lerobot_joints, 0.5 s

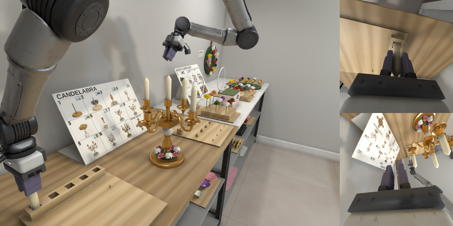R joints -38 23 12 140 52 -79 -49, 222 -255 390, 28 49 -82, -86 50 0, 15. L joints 37 36 -88 47 75 -40 -92, 441 401 102, 0 0 -100, 95 -32 0, 20. Torso joints 723. Base. Camera 0 749 473, 19 -92 -34, -98 -21 2
{"right_j1.pos": -38.4, "right_j2.pos": 23.0, "right_j3.pos": 11.7, "right_j4.pos": 140.0, "right_j5.pos": 52.1, "right_j6.pos": -78.6, "right_j7.pos": -49.2, "right_grip.pos": 16, "left_j1.pos": 37.5, "left_j2.pos": 36.5, "left_j3.pos": -87.6, "left_j4.pos": 47.4, "left_j5.pos": 75.1, "left_j6.pos": -40.4, "left_j7.pos": -92.0, "left_grip.pos": 22, "t1.pos": 723.1, "forward.pos": 0.0, "left.pos": 0.0, "turn_left.pos": 0.0}

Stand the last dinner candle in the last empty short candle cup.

{"right_j1.pos": -38.4, "right_j2.pos": 23.0, "right_j3.pos": 11.7, "right_j4.pos": 140.0, "right_j5.pos": 52.1, "right_j6.pos": -78.6, "right_j7.pos": -49.2, "right_grip.pos": 16, "left_j1.pos": 41.7, "left_j2.pos": 48.1, "left_j3.pos": -88.3, "left_j4.pos": 70.3, "left_j5.pos": 67.4, "left_j6.pos": -47.6, "left_j7.pos": -78.4, "left_grip.pos": 16, "t1.pos": 723.2, "forward.pos": 0.0, "left.pos": 0.0, "turn_left.pos": 0.0}
